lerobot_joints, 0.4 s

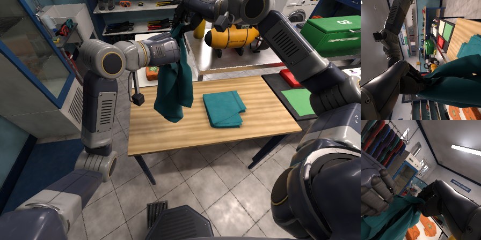R joints 49 87 -64 83 101 -41 -17, 620 -143 1392, 47 45 -76, 55 53 65, 1, tips 19 42 123, 24 59 127, 4 56 125, -13 50 122, -28 51 109. L joints -7 53 -20 98 38 -75 -63, 545 -94 1335, 80 -22 -55, 11 97 -22, 0, tips 15 -40 126, 21 -52 126, 3 -49 126, -12 -48 122, -27 -49 109. Torso joints 749. Base. Camera 92 -32 1604, 59 -12 -80, -22 -98 -1
{"right_j1.pos": 49.3, "right_j2.pos": 86.6, "right_j3.pos": -63.5, "right_j4.pos": 83.1, "right_j5.pos": 101.3, "right_j6.pos": -41.0, "right_j7.pos": -17.4, "right_grip.pos": 1, "right_thumb_x.pos": 19.2, "right_thumb_y.pos": 41.7, "right_thumb_z.pos": 123.2, "right_index_x.pos": 24.1, "right_index_y.pos": 59.0, "right_index_z.pos": 126.6, "right_middle_x.pos": 3.9, "right_middle_y.pos": 55.8, "right_middle_z.pos": 125.0, "right_ring_x.pos": -12.5, "right_ring_y.pos": 50.2, "right_ring_z.pos": 121.9, "right_little_x.pos": -27.7, "right_little_y.pos": 51.3, "right_little_z.pos": 109.1, "left_j1.pos": -7.0, "left_j2.pos": 52.8, "left_j3.pos": -19.6, "left_j4.pos": 98.5, "left_j5.pos": 38.1, "left_j6.pos": -74.6, "left_j7.pos": -62.5, "left_grip.pos": 0, "left_thumb_x.pos": 14.7, "left_thumb_y.pos": -39.6, "left_thumb_z.pos": 125.6, "left_index_x.pos": 21.5, "left_index_y.pos": -51.9, "left_index_z.pos": 126.1, "left_middle_x.pos": 3.1, "left_middle_y.pos": -49.4, "left_middle_z.pos": 125.5, "left_ring_x.pos": -12.4, "left_ring_y.pos": -47.6, "left_ring_z.pos": 122.2, "left_little_x.pos": -27.4, "left_little_y.pos": -48.8, "left_little_z.pos": 109.5, "t1.pos": 749.5, "forward.pos": 0.0, "left.pos": 0.0, "turn_left.pos": 0.0}

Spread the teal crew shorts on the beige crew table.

{"right_j1.pos": 44.2, "right_j2.pos": 81.7, "right_j3.pos": -58.5, "right_j4.pos": 74.3, "right_j5.pos": 110.7, "right_j6.pos": -49.8, "right_j7.pos": -34.9, "right_grip.pos": 0, "right_thumb_x.pos": 19.1, "right_thumb_y.pos": 67.6, "right_thumb_z.pos": 110.5, "right_index_x.pos": 20.2, "right_index_y.pos": 39.3, "right_index_z.pos": 118.5, "right_middle_x.pos": 4.6, "right_middle_y.pos": 46.6, "right_middle_z.pos": 120.6, "right_ring_x.pos": -12.2, "right_ring_y.pos": 50.4, "right_ring_z.pos": 121.1, "right_little_x.pos": -27.6, "right_little_y.pos": 51.3, "right_little_z.pos": 109.1, "left_j1.pos": -5.8, "left_j2.pos": 58.2, "left_j3.pos": -13.8, "left_j4.pos": 92.1, "left_j5.pos": 49.1, "left_j6.pos": -83.0, "left_j7.pos": -59.0, "left_grip.pos": 0, "left_thumb_x.pos": 18.9, "left_thumb_y.pos": -75.3, "left_thumb_z.pos": 108.2, "left_index_x.pos": 19.0, "left_index_y.pos": -31.7, "left_index_z.pos": 116.6, "left_middle_x.pos": 4.7, "left_middle_y.pos": -41.2, "left_middle_z.pos": 121.3, "left_ring_x.pos": -12.2, "left_ring_y.pos": -47.2, "left_ring_z.pos": 121.7, "left_little_x.pos": -27.1, "left_little_y.pos": -49.4, "left_little_z.pos": 109.3, "t1.pos": 749.1, "forward.pos": 0.1, "left.pos": 0.0, "turn_left.pos": 0.0}
